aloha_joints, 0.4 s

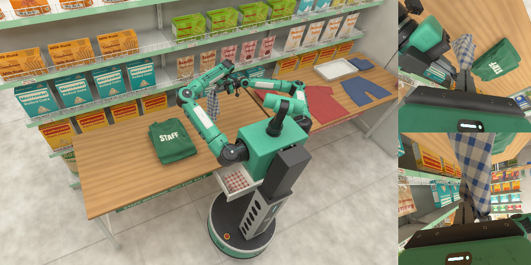R joints 83 40 -84 103 113 -21 -29, 645 12 1149, 30 91 -28, -95 31 0, 2. L joints 111 16 -93 87 99 -100 102, 604 28 1191, 14 17 -98, -53 85 8, 2. Torso joints 673. Base. Camera -528 764 2359, 56 -30 -77, -43 -90 4
[1.929, 0.272, -1.627, 1.525, 1.722, -1.746, 1.779, 0.02, 1.444, 0.703, -1.466, 1.790, 1.968, -0.365, -0.514, 0.02, 0.673, 0.000, 0.000, 0.000]

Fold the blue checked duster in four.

[1.929, 0.272, -1.626, 1.526, 1.723, -1.747, 1.779, 0.20, 1.444, 0.703, -1.466, 1.790, 1.968, -0.364, -0.513, 0.00, 0.673, 0.000, 0.000, 0.000]
